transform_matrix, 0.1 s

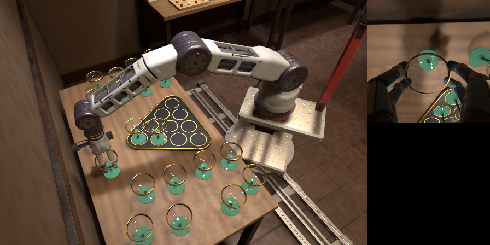R 793 -548 94, 0 0 -100, -62 -78 0, 73, tips 19 -46 147, 18 42 147, -18 40 147, -18 -45 147. Base. Camera 1179 -32 927, -61 -28 -75, -39 92 -2
matrix: 0.783 -0.622 0.000 0.793 -0.622 -0.783 0.002 -0.548 -0.001 -0.001 -1.000 0.094; gripper: 0.073; thumb: 0.019 -0.046 0.147; index: 0.018 0.042 0.147; middle: -0.018 0.040 0.147; ring: -0.018 -0.045 0.147
base: 0.000 0.000 0.000

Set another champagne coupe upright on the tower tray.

matrix: 0.783 -0.622 0.001 0.793 -0.622 -0.783 0.001 -0.548 0.000 -0.001 -1.000 0.110; gripper: 0.058; thumb: 0.019 -0.040 0.147; index: 0.018 0.029 0.146; middle: -0.018 0.028 0.146; ring: -0.018 -0.030 0.146
